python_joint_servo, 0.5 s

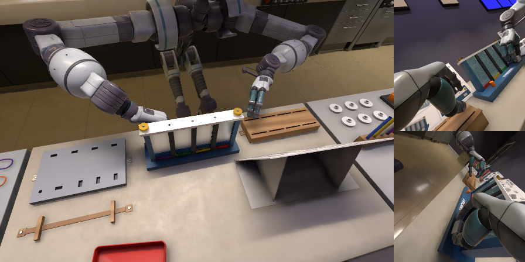R joints -7 101 41 110 126 -55 -67, 649 -391 34, 21 -1 -98, 18 98 3, 38, tips 22 30 153, 30 87 154, 6 88 154. L joints 109 56 -80 131 13 -35 70, 699 -1 76, 51 -46 -73, -55 48 -68, 31, tips 21 -32 153, 30 -83 155, 6 -84 155. Torso joints 282. Camera 1136 -459 669, -57 27 -78, 41 91 2
right.servo_j([-0.116, 1.757, 0.713, 1.925, 2.192, -0.956, -1.167])
right.gripper.move(0.038)
right.move_thumb(0.022, 0.030, 0.153)
right.move_index(0.030, 0.087, 0.154)
right.move_middle(0.006, 0.088, 0.154)
left.servo_j([1.910, 0.972, -1.398, 2.292, 0.222, -0.614, 1.220])
left.gripper.move(0.031)
left.move_thumb(0.021, -0.032, 0.153)
left.move_index(0.030, -0.083, 0.155)
left.move_middle(0.006, -0.084, 0.155)
torso.move(0.282)

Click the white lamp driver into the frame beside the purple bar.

right.servo_j([-0.138, 1.757, 0.700, 1.924, 2.190, -0.929, -1.187])
right.gripper.move(0.023)
right.move_thumb(0.024, 0.057, 0.145)
right.move_index(0.029, 0.069, 0.149)
right.move_middle(0.006, 0.081, 0.152)
left.servo_j([1.912, 0.968, -1.400, 2.287, 0.225, -0.613, 1.218])
left.move_middle(0.006, -0.083, 0.155)
